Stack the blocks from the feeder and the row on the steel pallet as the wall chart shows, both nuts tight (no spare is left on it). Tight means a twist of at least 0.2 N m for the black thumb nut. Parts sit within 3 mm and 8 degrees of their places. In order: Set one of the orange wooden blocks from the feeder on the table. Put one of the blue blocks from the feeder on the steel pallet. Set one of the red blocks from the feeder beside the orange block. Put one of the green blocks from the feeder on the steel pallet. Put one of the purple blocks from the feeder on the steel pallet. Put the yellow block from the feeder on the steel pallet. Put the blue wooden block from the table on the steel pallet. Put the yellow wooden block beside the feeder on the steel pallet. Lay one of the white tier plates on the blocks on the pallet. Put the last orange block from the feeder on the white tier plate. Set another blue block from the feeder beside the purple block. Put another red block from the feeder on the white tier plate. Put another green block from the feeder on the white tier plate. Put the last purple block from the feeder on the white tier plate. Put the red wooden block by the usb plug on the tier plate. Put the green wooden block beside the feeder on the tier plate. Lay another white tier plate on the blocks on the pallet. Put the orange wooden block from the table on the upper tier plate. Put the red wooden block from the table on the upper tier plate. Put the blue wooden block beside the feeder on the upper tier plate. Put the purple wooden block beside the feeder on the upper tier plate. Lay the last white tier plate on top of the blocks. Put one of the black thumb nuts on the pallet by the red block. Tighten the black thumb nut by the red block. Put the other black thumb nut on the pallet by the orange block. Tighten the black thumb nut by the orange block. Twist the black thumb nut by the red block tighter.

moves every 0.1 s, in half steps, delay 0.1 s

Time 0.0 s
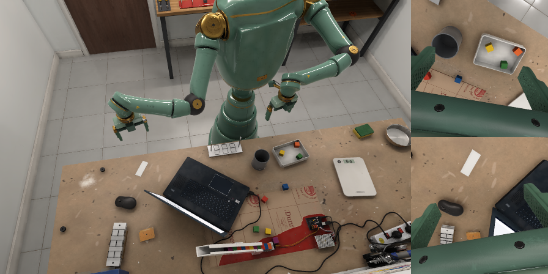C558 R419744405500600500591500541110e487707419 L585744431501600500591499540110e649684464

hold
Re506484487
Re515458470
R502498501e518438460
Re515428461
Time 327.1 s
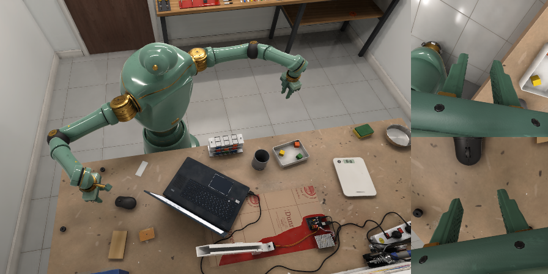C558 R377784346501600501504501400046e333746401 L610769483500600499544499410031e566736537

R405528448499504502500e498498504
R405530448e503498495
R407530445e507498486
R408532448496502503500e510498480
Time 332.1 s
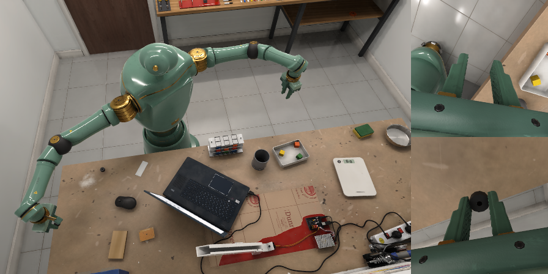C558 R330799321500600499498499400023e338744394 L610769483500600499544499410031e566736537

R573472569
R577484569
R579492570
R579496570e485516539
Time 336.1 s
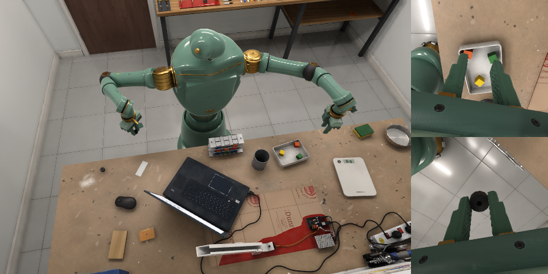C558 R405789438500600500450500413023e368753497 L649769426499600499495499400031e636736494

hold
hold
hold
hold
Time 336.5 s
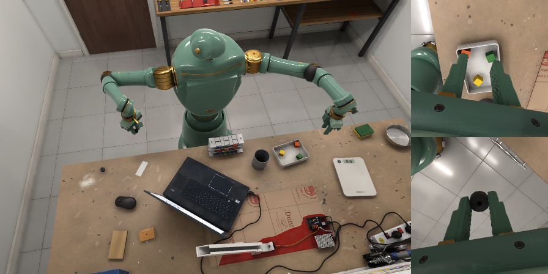C558 R405789439500600500449500414023e370753499 L649769425500600499494499400031e638736493

hold
hold
hold
R519492485500484500500
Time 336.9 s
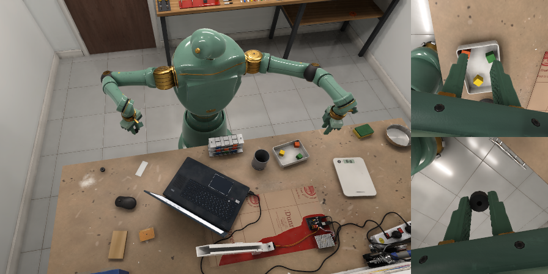C558 R405789439500600500449500414023e370753499 L649769425500600499494499400031e638736493

R540486469500468500500
R562482451500454500500
R574480441498444499500
R583480441498438499500
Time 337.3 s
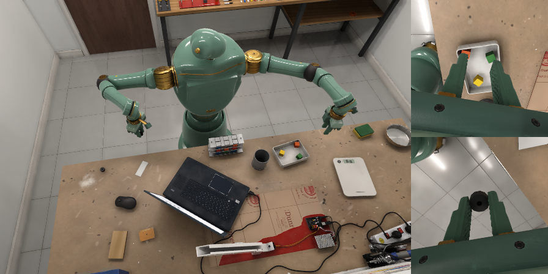C558 R415786431500600500473500404023e369748487 L649769425500600499494499400031e638736493

R585482446501436498500
R589484450501436498500
R596486456499436497500
R602488466499438497500e551450398
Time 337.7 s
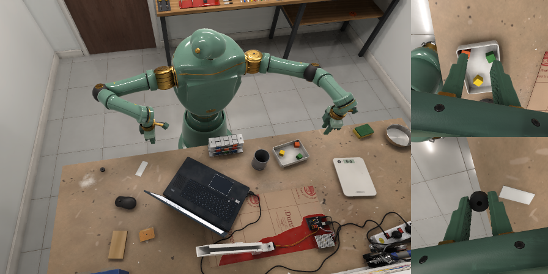C558 R434783420499600501519501402023e373738462 L649769425500600499494499400031e638736493

R605490474499438497500e560450402
R607494486499436497500e567456410
R607498495499434497500e575466417
R606502501499436497500e578470425
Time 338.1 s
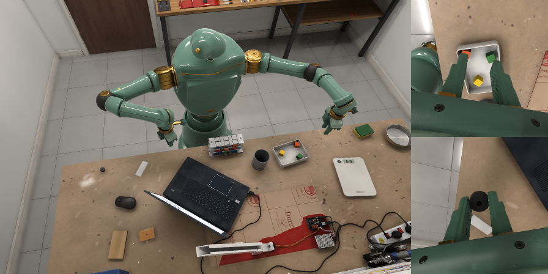C558 R456781415499600500562501421023e386727441 L649769425500600499494499400031e638736493

R606504506499436497500e586476429
R606504510499436497500
R606506515501436498500
R608504516501436498500
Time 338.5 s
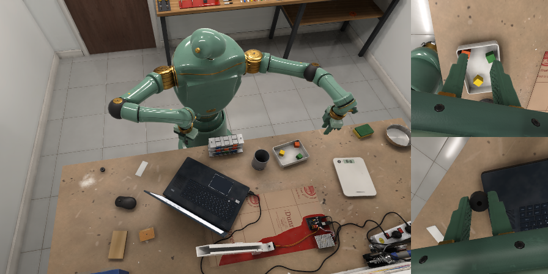C558 R479782417499600500590501457023e404722425 L649769425500600499494499400031e638735493

R606502515501438498500
R597502512499442497500
R581502511499450497500
R561500508499462497500
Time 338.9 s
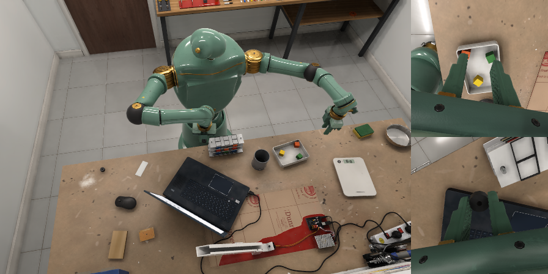C558 R500783420499600500600501500023e426719416 L649769425500600499494499400031e638735493

R544498506501474498500
R523498503501486498500
R508498502
hold
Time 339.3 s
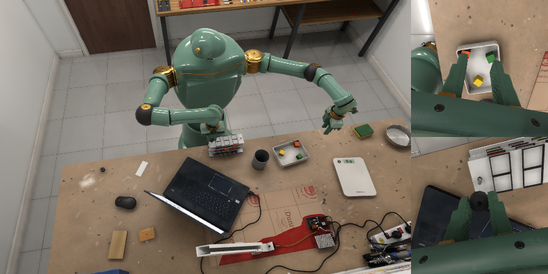C558 R508783421500600500599500516023e436719414 L649769425500600499494499400031e638735493

hold
hold
R501510503
R503518504
R501520503
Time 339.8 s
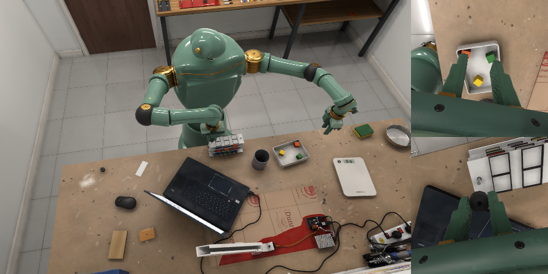C558 R508784421500600500599500516023e436719414 L649769425500600499494499400031e638735493

R499516502
hold
R499502502
hold
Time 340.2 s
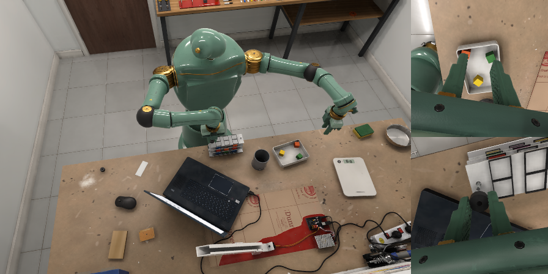C558 R508788422500600500599500516023e436721413 L649769425500600499494499400031e638735493

hold
hold
hold
R499498502
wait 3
R498502513
R497504521
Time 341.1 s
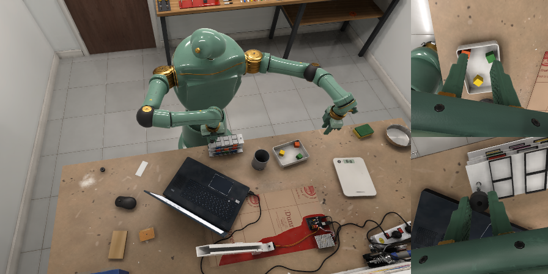C558 R508788422500600500599500516023e436721413 L649769425500600499494499400031e638735493

R497504514
R500504504
R501506503
R501508503
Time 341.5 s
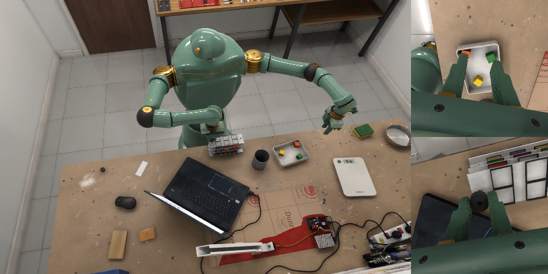C558 R508789424500600500599500516023e436722413 L649769425500600499494499400031e638735493

R499508502
R499508502
hold
hold
R500506500
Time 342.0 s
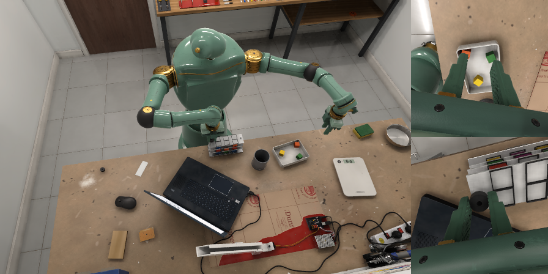C558 R508790424500600500599500516023e437722413 L649769425500600499494499400031e638735493

R499504497
R499506497
R498508499
hold
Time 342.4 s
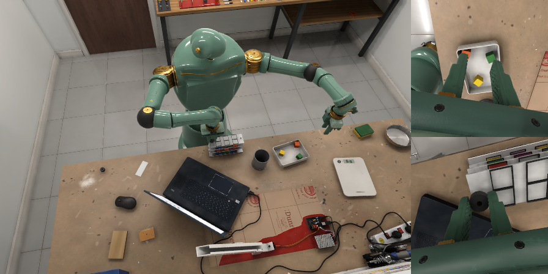C558 R508790424500600500599500516023e437722413 L649769425500600499494499400031e638735493

hold
hold
hold
R500504500
R500510500
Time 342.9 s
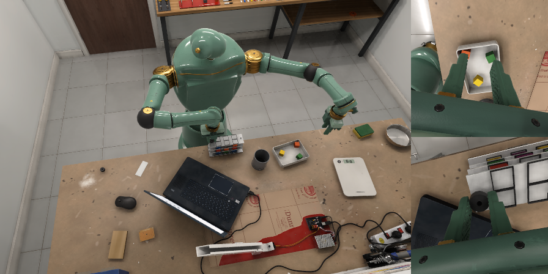C558 R508791424500600500599500516023e437723413 L649769425500600499494499400031e638735493

R502512501
R502510501498508499500
R499506502498546499500
R499502502500588500500
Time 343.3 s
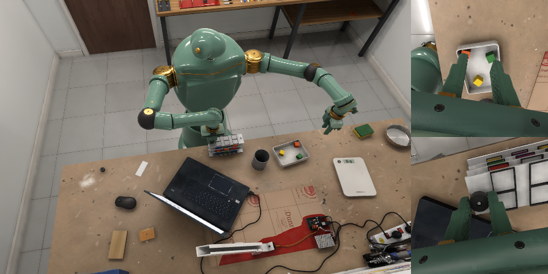C558 R508793424500600500599500514023e437724413 L649769425500600499494499400031e638735493

R499502502500610500500
R501502503500612500500
R501502503500614500500
R501502503501616498500
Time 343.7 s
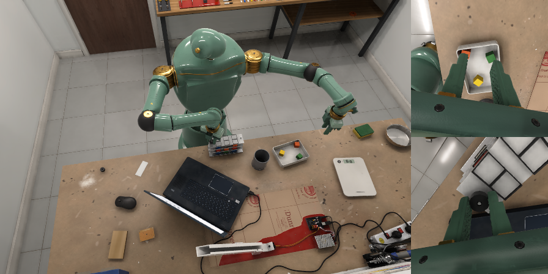C558 R508793424500600500584500446023e437728412 L649769425500600499494499400031e638735493

R501502503501614498500
R501502503501614498500
R501502503500614500500
R502502501500614500500
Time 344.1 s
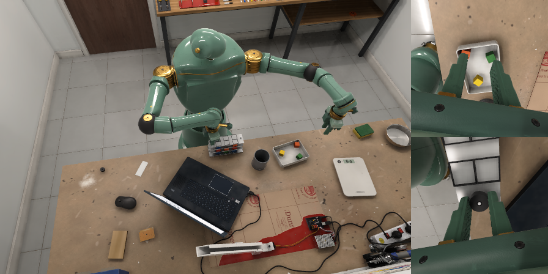C558 R507793423500600500516500401023e436733411 L649769425500600499494499400031e638735493

R502502501500616500500e499538497
R502502501498614499500
R502502501498614499500
R502502501498614499500
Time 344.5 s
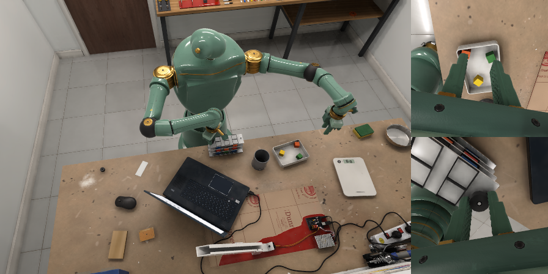C558 R507793424500600500438500422023e436740411 L649769425500600499494499400031e638736493

R500502500498614499500
R500502500500614500500
R501502498500616500500
R501502498500614500500
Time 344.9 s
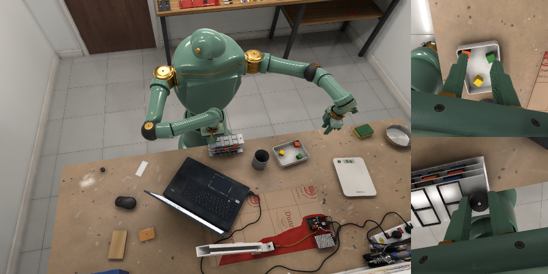C558 R507793424500600500400500494023e437746411 L649769425500600499494499400031e638736493

R500502500498616499500e504544506
R500502500498616499500e506536505
R500502500501614498500e499514502
R500502500501614498500
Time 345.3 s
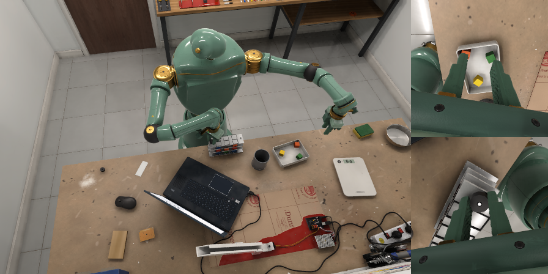C558 R507793424499600499428500570022e438753412 L649769425500600499494499400031e638735493

R500504500500614500500
R500504500498606499500
R500504500498570499500
R500504500500528500500
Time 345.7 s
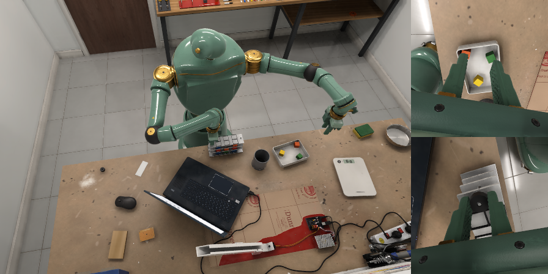C558 R507793424499600500501500600022e439757413 L649769425500600499494499400031e638736493

hold
hold
R500504500500500500514
R500504500500500500512
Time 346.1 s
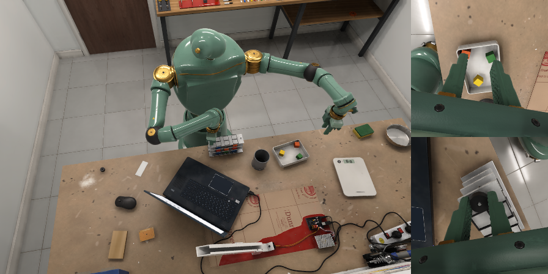C558 R507793424499600500513500599022e439758413 L649769425500600499494499400031e638736493

hold
hold
R499498502500476500500
R500498500500432500500
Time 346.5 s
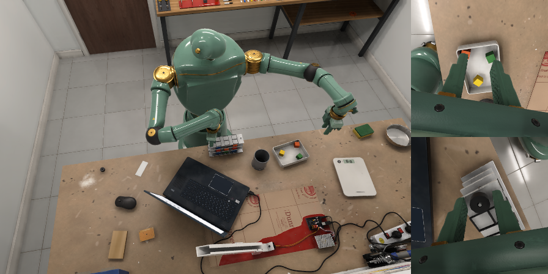C558 R507794424499600500513500599034e439758413 L649769425500600499494499400031e638736493

R500498500500398500500
R500496500501386498500
R499496502501386498500
R499498502500388500500
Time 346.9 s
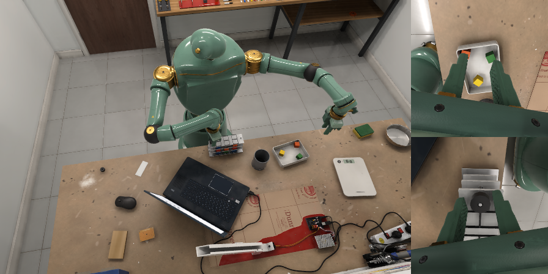C558 R507794424499600500451500587034e438752412 L649769425500600499494499400031e638736493

R499500502500388500500
R500498500500386500500
R499498502500386500500
R499498502500388500500
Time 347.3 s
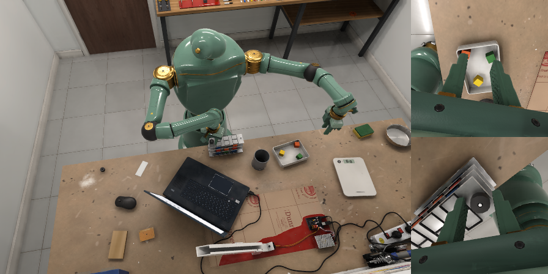C558 R507794424500600500402500522034e437745411 L649769425500600499494499400031e638736493

R497498501500386500500
R497498501500388500500
R499498502500388500500
R500498500500386500500
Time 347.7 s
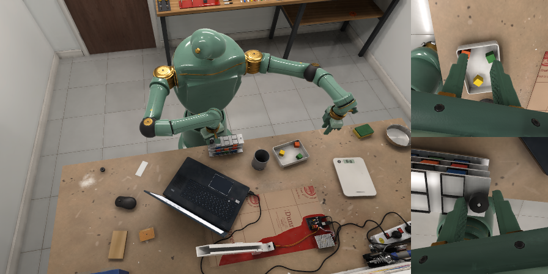C558 R507793423500600499418499443034e436738411 L649769425500600499494499400031e638736493

R500498500500386500500
R499498502500386500500
R501498503500388500500
R500498500502386501500
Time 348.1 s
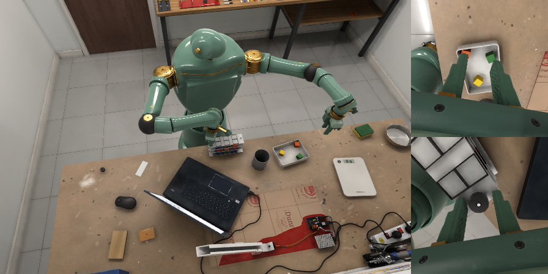C558 R507793423500600499487499401034e436731411 L649769425500600499494499400031e638736493

R500498500502388501500
R500498500500388500500
R499498502500386500500
R499500502500386500500
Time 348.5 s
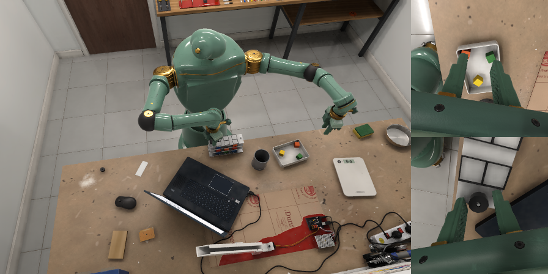C558 R508793423500600500565500424034e437726412 L649769425500600499494499400031e638736493

R499498502500388500500
R499498502500386500500
R499498502500386500500
R500498500500386500500
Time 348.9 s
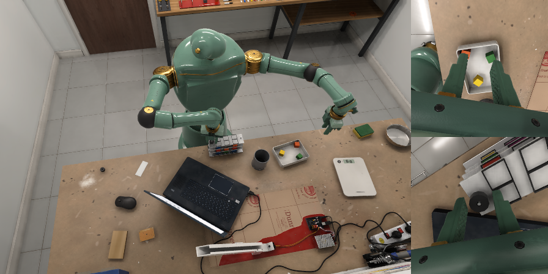C558 R508793424500600500600500497034e438721413 L649769425500600499494499400031e638736493

R500498500502388501500
R500498500499388502500
R497498501500410500500
R497500501500456500500
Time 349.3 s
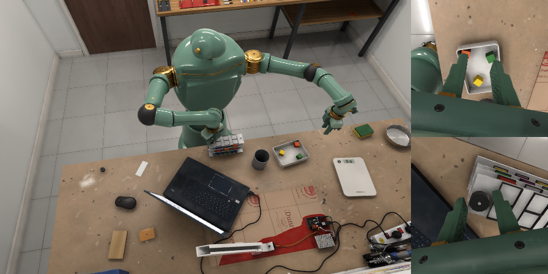C558 R508793424500600500569500572034e438718414 L649769425500600499494499400031e638736493

hold
hold
R502498501500500500466
hold
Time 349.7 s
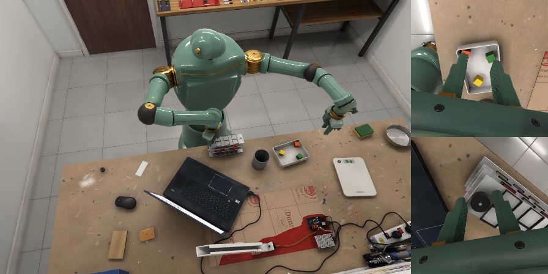C558 R507793424500600500554500584034e438717414 L649769425500600499494499400031e638736493

hold
hold
R500498500500526500500
R500498500500570500500
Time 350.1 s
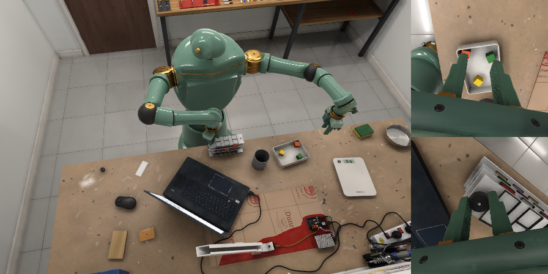C558 R507793424500600500555500584024e439717414 L649769425500600499494499400031e638736493

R500498500500602500500
R500498500500614500500
R500498500500614500500
R500498500500612500500e494524495
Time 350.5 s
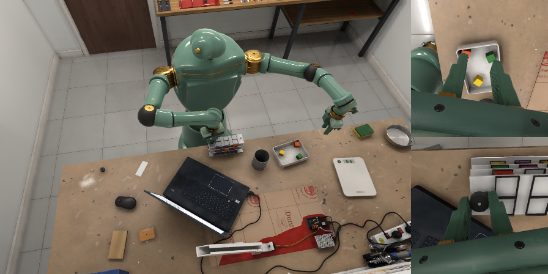C558 R508793424500600500597500525024e438720413 L649769425500600499494499400031e638736493

R500498500500612500500
R499498502500614500500
R499498502500614500500
R499498502500614500500
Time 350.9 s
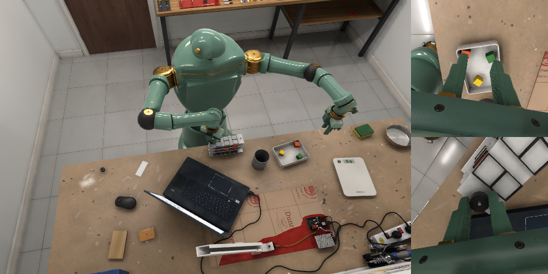C558 R508793424500600500584500445024e437724412 L649769425500600499494499400031e638736493

R499498502500612500500
R499500502500614500500
R499498502500614500500
R499498502500614500500
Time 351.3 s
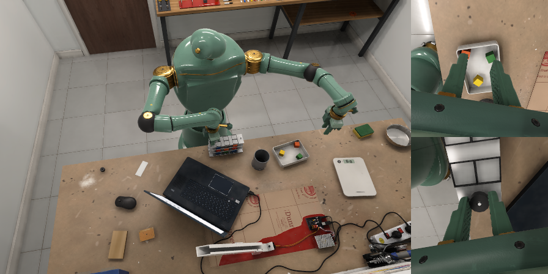C558 R507793423500600500515500401024e436729412 L649769425500600499494499400031e638736493

R499498502500612500500
R499500502500612500500
R499500502500612500500
R500498500500614500500
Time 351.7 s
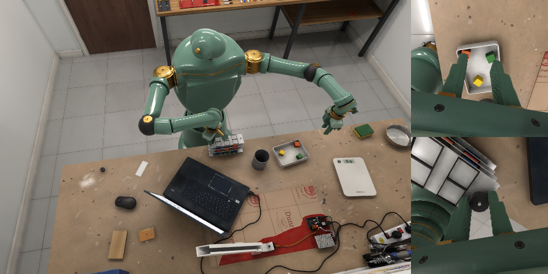C558 R507793423500600500438500422024e436734411 L649769425500600499494499400031e638736493

R500498500500614500500e503534499
R500498500500614500500
R501498503500614500500
R501500503500612500500
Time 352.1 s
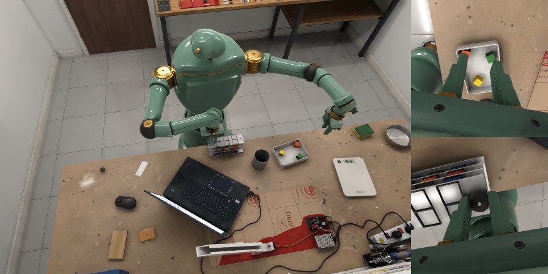C558 R507793423500600500400500494024e436741411 L649769425500600499494499400031e638736493

R501500503500612500500
R499500502500614500500
R499500502500614500500
R499500502500612500500
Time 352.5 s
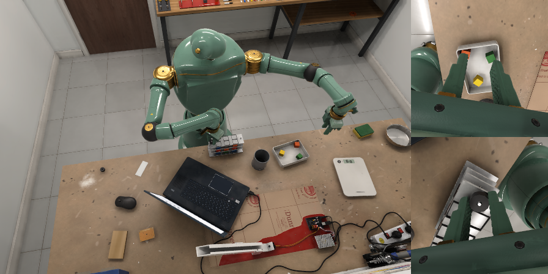C558 R507793424500600500429500570024e437747411 L649769425500600499494499400031e638736493

R499500502500614500500
R499500502500614500500
R499500502500590500500
R499500502500544500500
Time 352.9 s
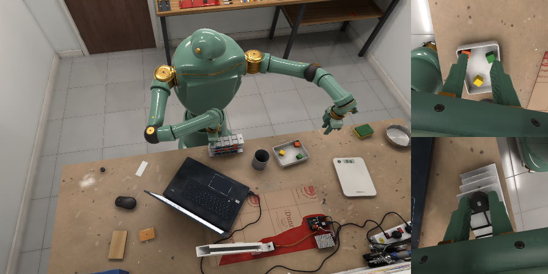C558 R507793424499600500503500600024e438754412 L649769425500600499494499400031e638736493

hold
hold
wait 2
R499500502500500500514
R499500502500500500510
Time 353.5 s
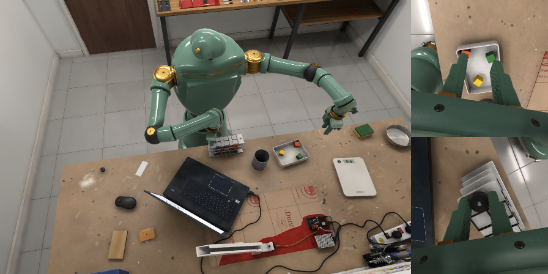C558 R507793424499600500513500599024e438756412 L649769425500600499494499400031e638736493

hold
hold
R499498502500476500500
R501498503500432500500e496488498
